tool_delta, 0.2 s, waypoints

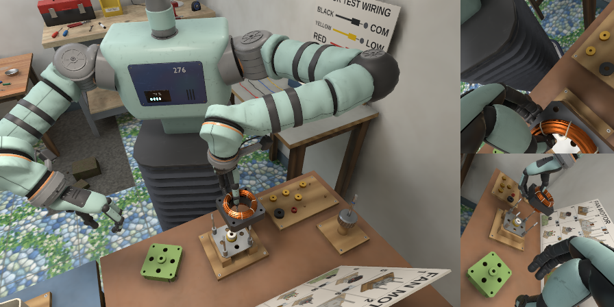R -272 463 325, 0 100 0, 100 0 -7, 30, tips 13 18 104, 20 61 105, 5 61 105. L -16 501 411, 20 86 -48, 37 -52 -77, 14, tips 13 -27 104, 20 -54 105, 6 -54 105. Base. Camera 664, -3 66 75, 100 5 0

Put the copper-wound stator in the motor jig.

R500500500500500500501t500500500i499500499m500501500 L483484502499499500486t500489497i499509497m499509496 B500500500
